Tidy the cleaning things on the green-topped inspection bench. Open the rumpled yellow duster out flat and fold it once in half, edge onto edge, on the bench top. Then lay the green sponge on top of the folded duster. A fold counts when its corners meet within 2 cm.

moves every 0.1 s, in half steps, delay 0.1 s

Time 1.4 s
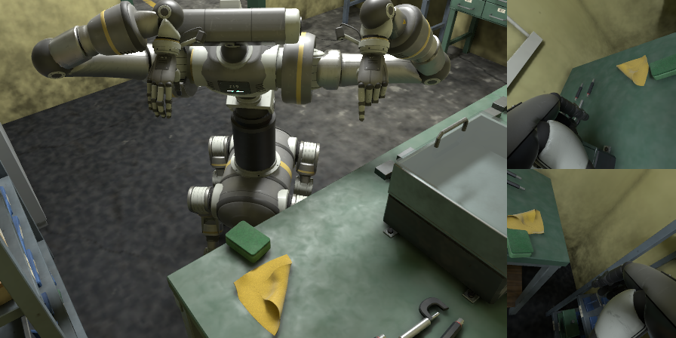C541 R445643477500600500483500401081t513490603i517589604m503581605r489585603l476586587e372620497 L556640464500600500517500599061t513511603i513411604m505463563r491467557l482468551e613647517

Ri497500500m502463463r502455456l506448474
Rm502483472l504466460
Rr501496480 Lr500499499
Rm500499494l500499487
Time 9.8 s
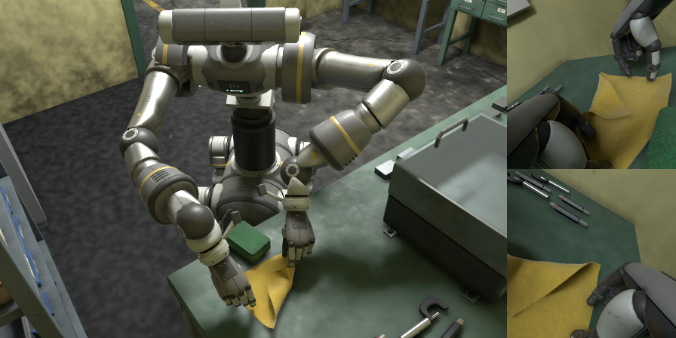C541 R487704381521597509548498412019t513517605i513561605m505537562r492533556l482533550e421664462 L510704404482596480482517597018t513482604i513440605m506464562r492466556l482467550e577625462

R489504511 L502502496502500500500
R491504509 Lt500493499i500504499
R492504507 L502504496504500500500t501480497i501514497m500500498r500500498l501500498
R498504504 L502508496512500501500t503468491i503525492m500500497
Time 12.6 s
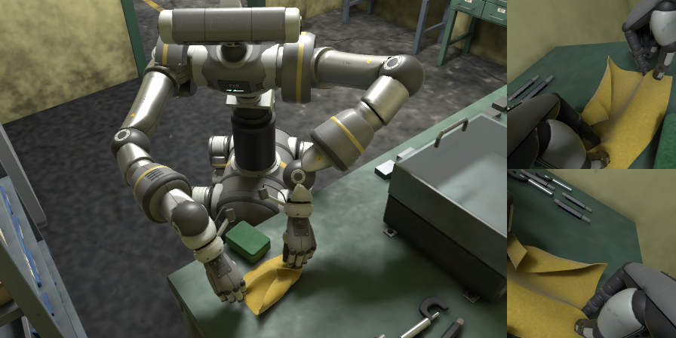C541 R484705385521597509549498413000t513529605i514544606m505537562r492533556l482533550e416665463 L510705403479598494482503598002t514473605i513452606m506464563r492466555l482467550e575623462

Rt499503499i500497499 Lt498495500
Rt500512496i502490496m500500499r500501499 Lt499497499i501504499
Rt501519493i503483492m500500497r500500497l501500498 Lt499490497i502513496m500500498r500500499
Rt501523491i503480490 Lt500483494i503520492m500500497r500500497l500500498
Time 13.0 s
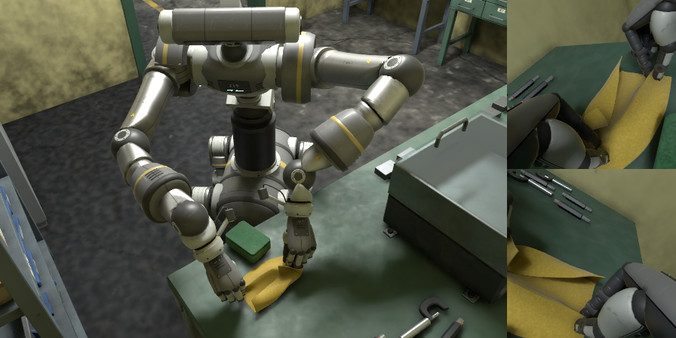C541 R484705385521597509549498413000t514529605i515541605m505537562r492534555l482533550e416665463 L510705403479598494482502598000t514471605i514453606m506464563r492466555l482467550e575623462

Ri503480490m500500497 Lt501479492i504523490
Rm500500497r500500498l501500498 Lm500500497l501500498
Rr500500498 Lm500500497r500500498l501499498
Ri504480490m500500497r500500498l501500498 Lt501482493r500500498
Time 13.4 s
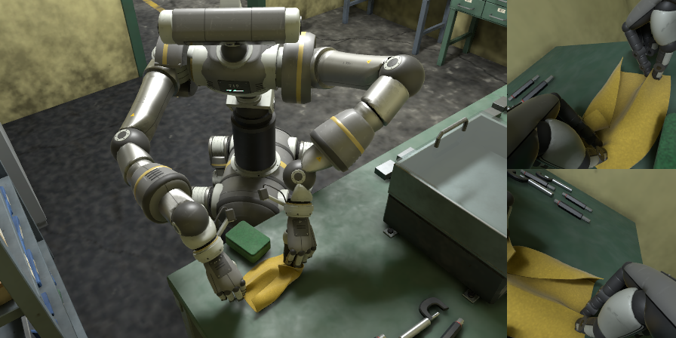C541 R484705385521597509549498413000t513530605i514542605m505537558r492533552l483533547e416665463 L510705403479598494482502598000t514469604i514457606m506464559r492466552l482467548e575623462

Rr500500498l500500498 Lm500500497r500500498l500500498
Rm500500497r500500498 Lr500500498l500500498
Rt502521492r500500498l500500498 Lt501483493i504519491m500500497r500500498
R502504498t501519493i503482492m500500498r500501498l500501499 L504504500502500498500t500485494i503517492r500499498l500500498
R504498500500502500500t501518494i503484493m500501498l500501499 L506498498t500486495i503516493m500500498l500499498
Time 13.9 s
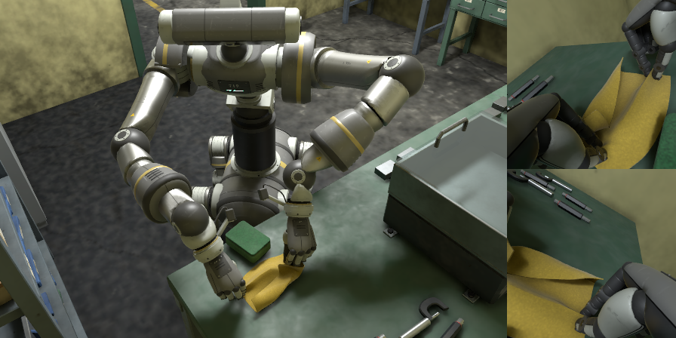C541 R484705385521597509549498413000t513530605i514542605m505537554r492533549l482533544e416665463 L510705403480598494482502598000t514468604i514456606m506463555r492466549l482466545e575623462

R508486499t501517494 L510486495t500487496i503515494m500499498r500499499
R512474499500504500500t501516495i503485494r500501499l500501499 L514474493500502500500t500488496r500499499
R518464501502506500500i503486494 L520464493500504498500i503515494
R520462501502506500500i503486494 L523462490t500489496
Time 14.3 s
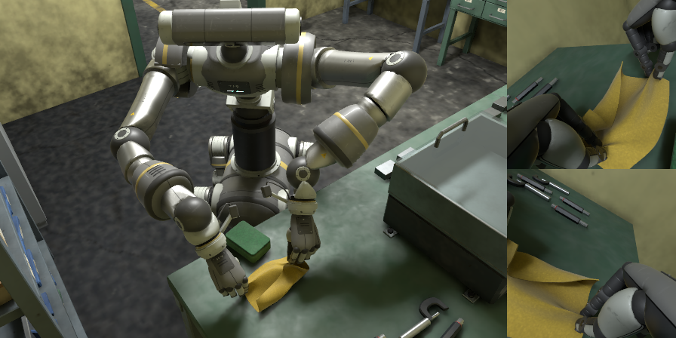C541 R486701384521597509547498412000t513530605i514542605m505538553r492534548l482534543e417664462 L513701402480598495483502598000t514468604i514456606m506463553r492465548l482465543e576621464

R526462498500506498500t501515495r499501499l500501500 L529460488502504498500r499499499
R534458498500508498500 L537458483502506496500i502514495
R542456499502510498500i503486494 L545456481502506494500
R546454499502512498500r500501499 L549456478502506494500
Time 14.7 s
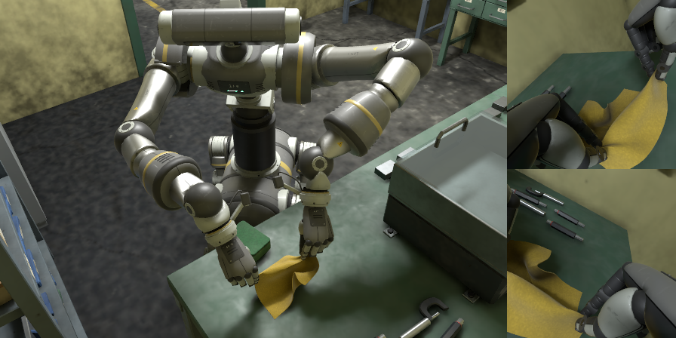C541 R492693384522597508543498410000t513530605i514542605m505538553r491535547l482535543e421658461 L519693399482598496486502599000t514468604i514456606m506462553r491464547l482465543e580616469

R548456499502514498500 L551456478502506496500
R548456499502514498500 L552454476502506496500t500489496
R548456501502512498500e542452497 L552454476502508494500
R548454501502512498500e542440499 L551454478502508494500
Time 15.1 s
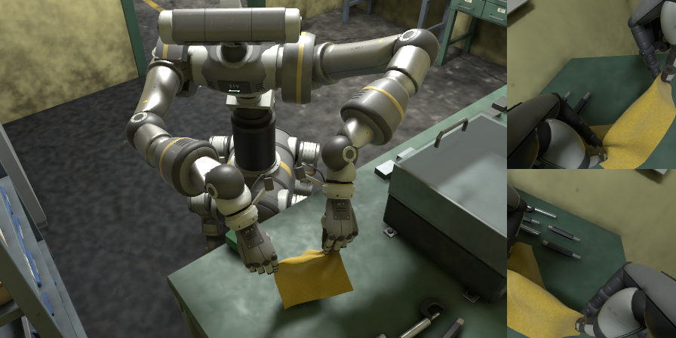C541 R503682384525597508533499405000t513530605i514543605m505538553r491536547l482535543e430652460 L531682394486599498491501600000t514469605i514456606m506462553r491464547l482465543e585614475

R546452499502512498500e548448503 L553454478502506494500
R546454499502512498500 L553454478502506494500
R544456499500512498500 L549454478500506494500
R544458499500512498500 L547458481500506494500
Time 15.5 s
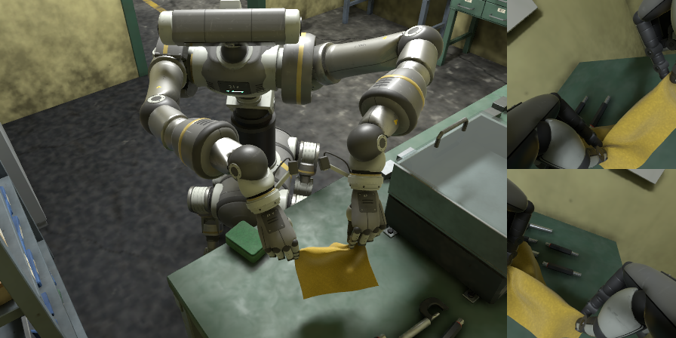C541 R513671384527596506524500403000t513531605i514543605m505538553r491536547l482535543e440641460 L543671389490600499496500600000t514469604i514457606m506462553r491464547l482465543e588614479

R534468498500510498500 L537468483502506496500
R524480498502506498500 L525480488502504498500
R510490499500504498500 L512490493
R504496500
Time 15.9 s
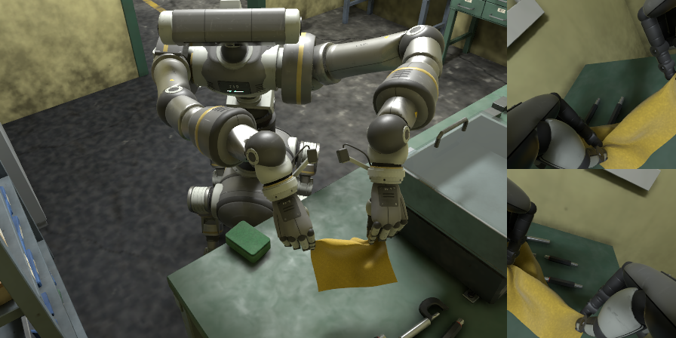C541 R520666384529596505518500402000t513531605i514543605m505538553r491536547l482535543e450637462 L550666387493600500500500600000t514469604i514457606m506462553r491464547l482465543e589614480

R500500500500500500500
L500500500
hold
hold
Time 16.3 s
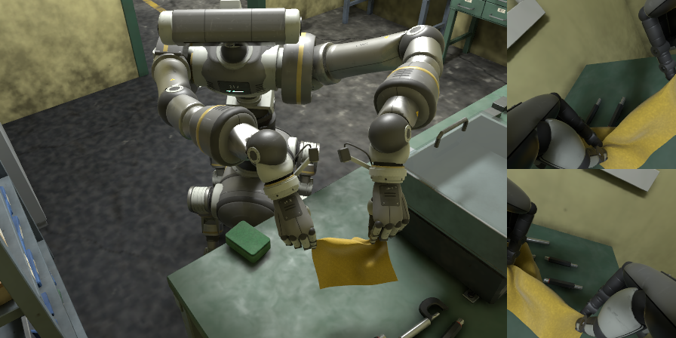C541 R520665384529596505518500402000t513531605i514542605m505538553r491536547l482535543e451636463 L550665386493600500500500600000t514469604i514457606m506462553r491464547l482465543e589614480

hold
hold
hold
hold
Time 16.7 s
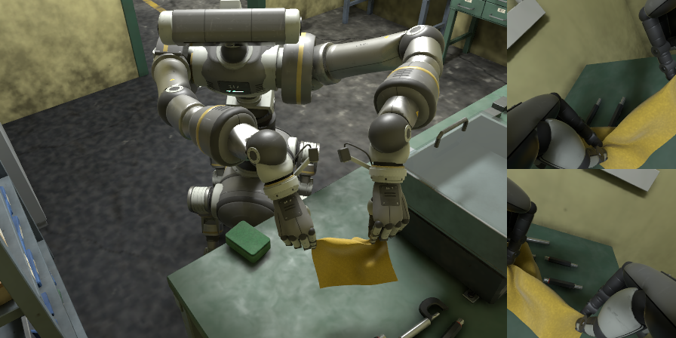C541 R520665384529596505518500402000t513531605i514542605m505538553r491536547l482535543e451636462 L550665386493600500500500600000t514469604i514457606m506462553r491464547l482465543e589614480

R500500500
hold
hold
hold
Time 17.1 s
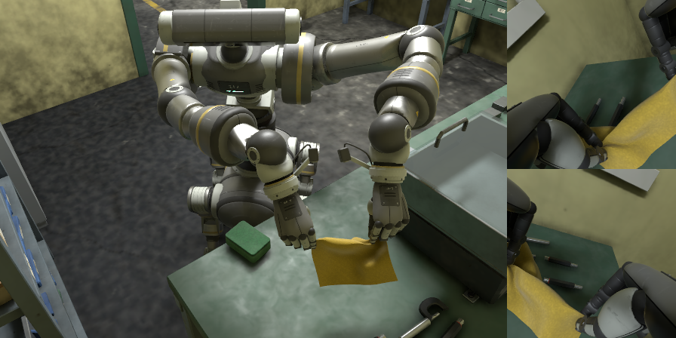C541 R520665384529596505518500402000t513531605i514542605m505538553r491536547l482535543e451636462 L550665386493600500500500600000t514469604i514457606m506462553r491464547l482465543e589614480

hold
hold
hold
hold
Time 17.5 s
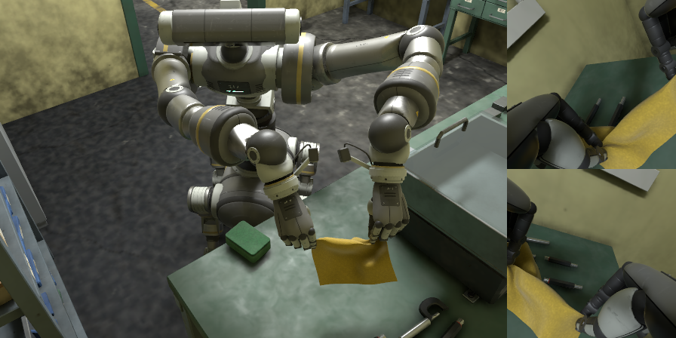C541 R520665384529596505518500402000t513531605i514542605m505538553r491536547l482535543e451636462 L550665386493600500500500600000t514469604i514457606m506462553r491464547l482465543e589614480

hold
hold
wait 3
L500504500508500499500
L500506500520500501500
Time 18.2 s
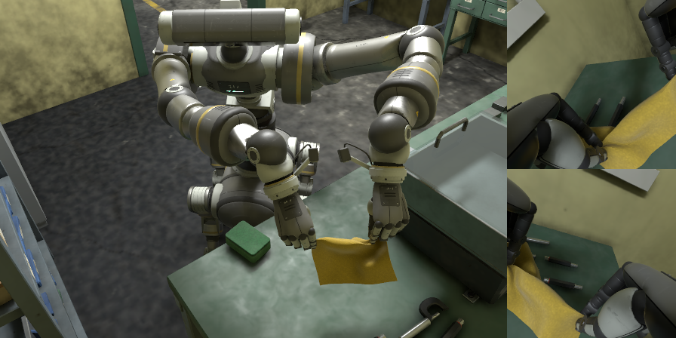C541 R520665384529596505518500402000t513531605i514542605m505538553r491536547l482535543e451636462 L550665386493600500500500600000t514469604i514457606m506462553r491464547l482465543e589614480

L500510500528500502500
L500512502534500502500
L500512504536500501500
L498512504536500501500
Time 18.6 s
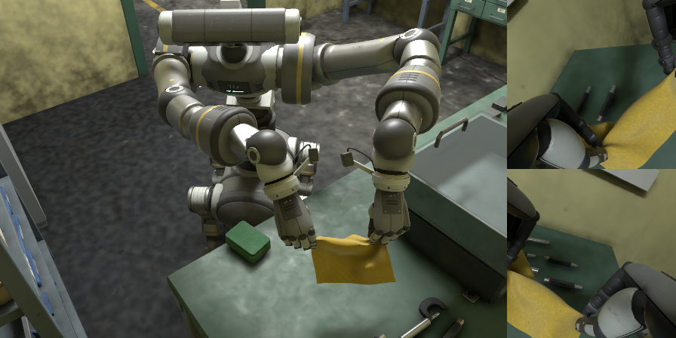C541 R520665384529596505518500402000t513531605i514542605m505538553r491536547l482535543e451637462 L550667387492598519500480598000t514469605i514457606m506462553r491464547l482465543e584614474

L498512504536500501500
L500514502536500501500
L500514502536500501500
L498514504536498501500
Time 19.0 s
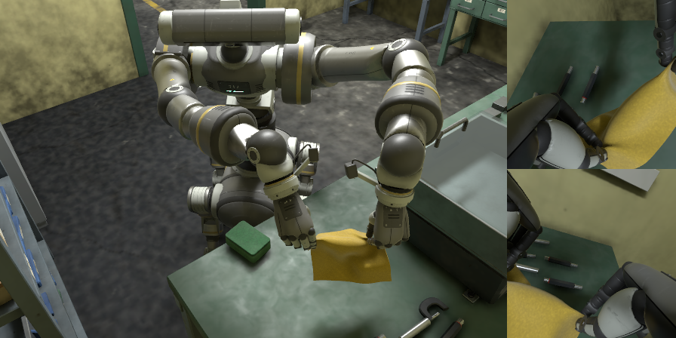C541 R520665384529596505518500402000t513531605i514542605m505538553r491536547l482535543e451636462 L550669389491589545500455589000t514469605i514457606m506462553r491464547l482465543e576616466

L498510504530498500500
L498508502524500500500
hold
L500502500504500500500
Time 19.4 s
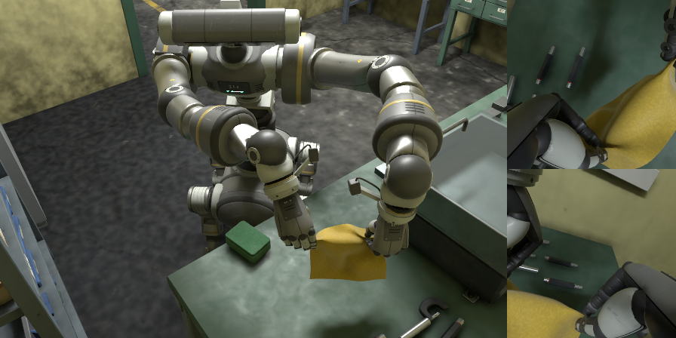C541 R520665384529596505518500402000t513531605i514542605m505538553r491536547l482535543e451636462 L550671390489576564500436576000t514469605i514457605m506462553r491464547l482465543e567621457

L502500502
hold
hold
hold
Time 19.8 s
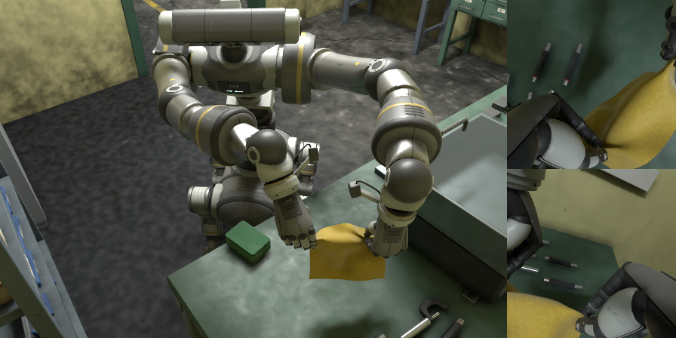C541 R520665384529596505518500402000t513531605i514542605m505538553r491536547l482535543e451636462 L550671390489575565500434575000t514469605i514457605m506462553r491464547l482465543e566621457

hold
L502500500
hold
hold
hold
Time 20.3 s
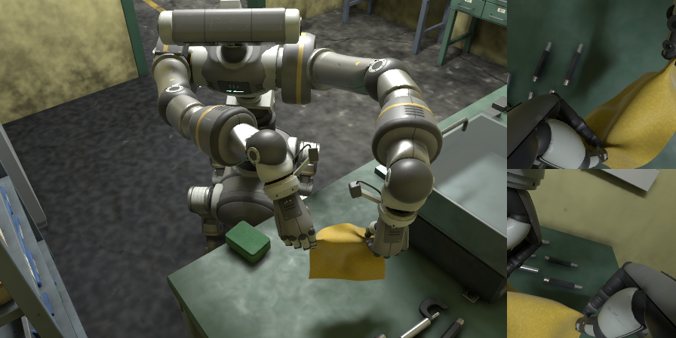C541 R520665384529596505518500402000t513531605i514542605m505538553r491536547l482535543e451637462 L550671390489575565500434575000t514469605i514457605m506462553r491464547l482465543e566621457

hold
hold
hold
hold
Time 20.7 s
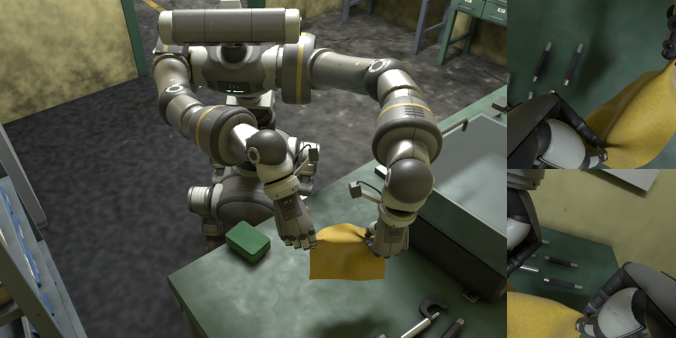C541 R520665384529596505518500402000t513531605i514542605m505538553r491536547l482535543e451637462 L550671390489575565500434575000t514469605i514457605m506462553r491464547l482465543e566621457

hold
R500506502 L502502500496500500500
R500512502 L502504500490500499500
R498524504 L500506500480502497500
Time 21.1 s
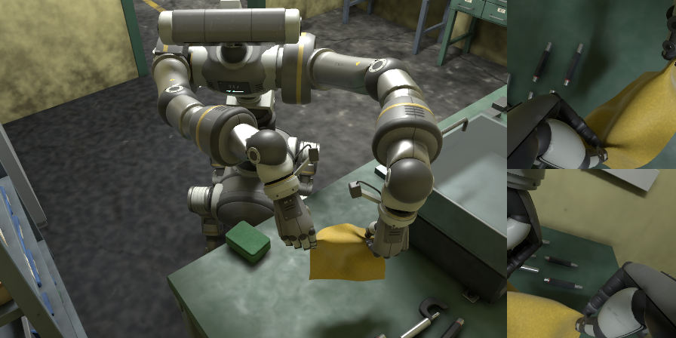C541 R520665384529596505518500402000t513531605i514542605m505538553r491536547l482535543e451637462 L550672390489576565500435576000t514469605i514457605m506462553r491464547l482465543e567621457

R499532508 L498510502472502498500
R497538514 L499514508468502498500e557490542
R499542520502500500500 L499520512468502496500
R496544528504500502500 L500528524472500498500
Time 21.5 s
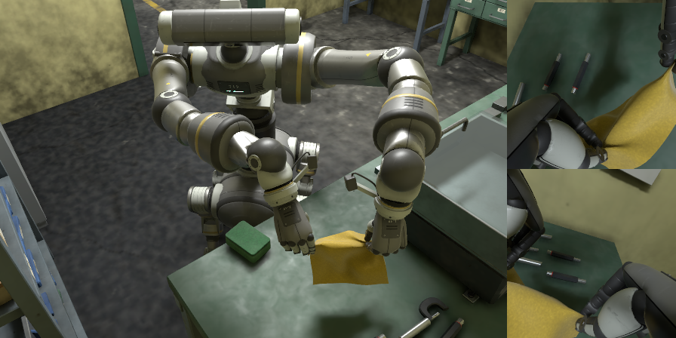C541 R520672386529596505518500402000t513531605i514542605m505538553r491536547l482535543e446640461 L550674390492587549500450587000t514469605i514457606m506462553r491464547l482465543e576618464

R495546538506500502500 L497536536478500500500
R495548546508500501500 L497542546482500501500
R496546550508500501500 L496544550482500501500
R494546553508500501500 L496546552484500499500
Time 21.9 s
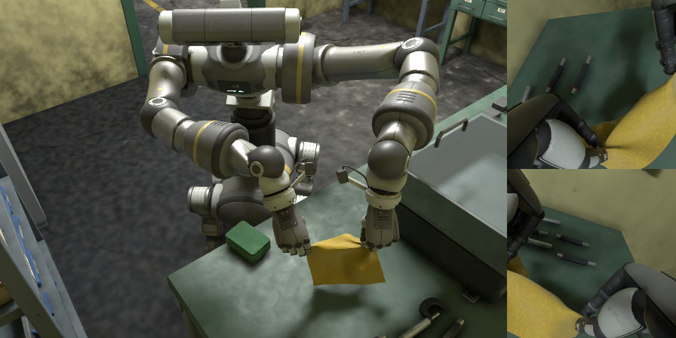C541 R519682394528596509517504402000t513531605i514542605m505538553r491536547l482535543e439643460 L550682397493594533500467594000t514469605i514457606m506462553r491464547l482465543e587619475

R494544555508500501500 L496544552484500499500
R494540553508500501500 L496540552488500501500
R496534554508500501500 L496534556492500501500
R496528556508498501500 L496526556496500500500
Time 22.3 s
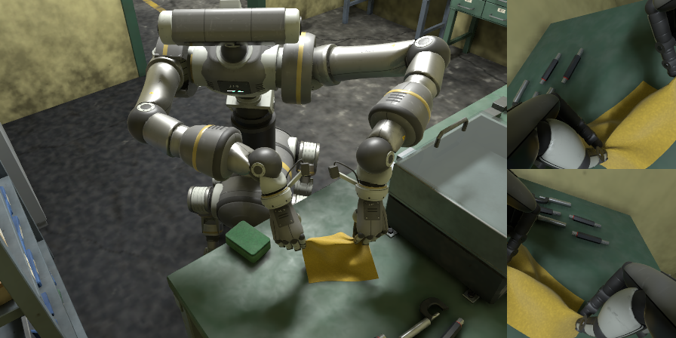C541 R518691405527595514517510402000t513531605i514542605m505538553r491536547l482535543e431646460 L549691408493597522500478598000t514469605i514457606m506462553r491464547l482465543e596623484

R494522557510500501500 L496522558
R494520555510500501500 L498522556
R494520551 L498520552498500500500
R497522536500500500500 L499520538494500498500
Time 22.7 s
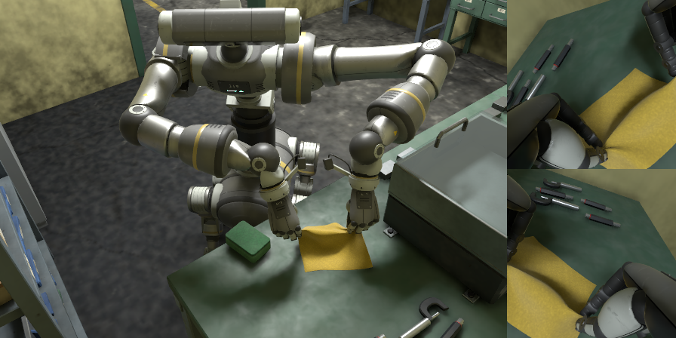C541 R517696416526594519517515403000t513531605i514542605m505538553r491536547l482535543e426647460 L548696419493598520500480598000t514469605i514457606m506462553r491464547l482465543e603629492

R497520520492500499500 L498520522488500499500
R500520504484500497500 L500522504482500499500
R499520492478500498500 L501522492476500500500
R501520488478500496500 L501520490476500500500
